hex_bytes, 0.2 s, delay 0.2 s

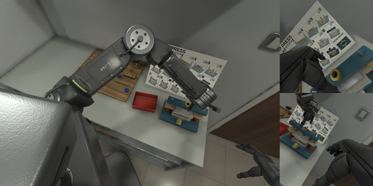R 376 503 51, -21 96 19, 31 -12 94, 81, tips 13 -10 103, 18 89 104, 3 90 105, -11 90 102, -24 88 86. L 281 562 326, -3 100 1, -37 -1 -93, 60, tips 13 10 103, 13 -88 104, 5 -37 67, -8 -34 55, -18 -33 50. Base. Camera 753, 3 83 55, 100 -4 0

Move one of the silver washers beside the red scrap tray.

80080080080080080000080080080080080080080080080080080080080080080078A7B47D57FE7FC7AA423800800800800800800800800800800800800800800800800800800
